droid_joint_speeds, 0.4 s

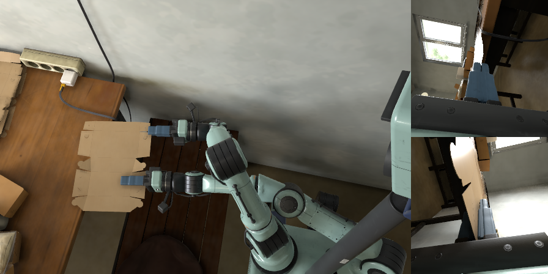R joints -67 94 39 37 94 11 -64, 7 646 -1, -19 98 0, 0 0 100, 5. L joints 44 10 14 121 -117 89 -119, 194 607 -1, -19 98 0, 0 0 -100, 0. Torso joints 35. Camera -197 318 1103, 34 9 -93, 21 -98 -2

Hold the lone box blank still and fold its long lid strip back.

[0.00, 0.00, 0.00, 0.00, 0.00, 0.00, 0.00, 1.00, 0.00, 0.00, 0.00, -0.01, 0.01, 0.00, 0.00, 0.72, 0.000]
